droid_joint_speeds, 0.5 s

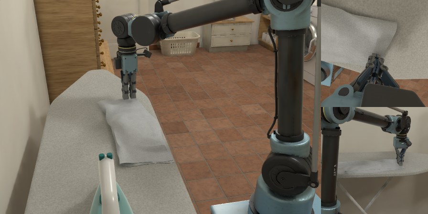R joints -47 8 108 0 90 -51, 664 432 915, -1 0 -100, 99 14 -1, 0. Camera -471 543 1409, 88 -18 -44, -20 -98 0

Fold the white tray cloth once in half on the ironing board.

[-0.07, -0.21, -0.38, 0.00, -0.01, 0.16, 0.44]
